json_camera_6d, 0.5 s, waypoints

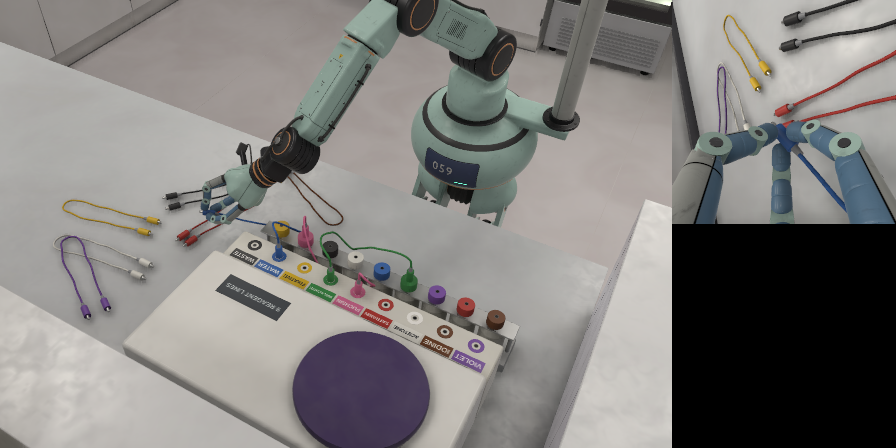R -263 -29 1380, -73 45 51, 66 63 40, 11, tips 0 -15 146, 12 4 147, -12 4 146. Base. Camera 1027, 1 -71 -70
{"arm": {"position": [-0.263, -0.029, 1.380], "rotation": [0.145, -0.635, 0.759, 0.665, 0.631, 0.401], "gripper": 0.011, "thumb": [0.000, -0.015, 0.146], "index": [0.012, 0.004, 0.147], "middle": [-0.012, 0.004, 0.146]}, "base": [0.000, 0.000, 0.000]}

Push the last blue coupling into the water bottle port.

{"arm": {"position": [-0.222, -0.093, 1.360], "rotation": [0.348, -0.392, 0.852, 0.574, 0.807, 0.136], "gripper": 0.000, "thumb": [0.000, -0.015, 0.146], "index": [0.002, 0.003, 0.142], "middle": [-0.002, 0.003, 0.142]}, "base": [0.000, 0.000, 0.000]}
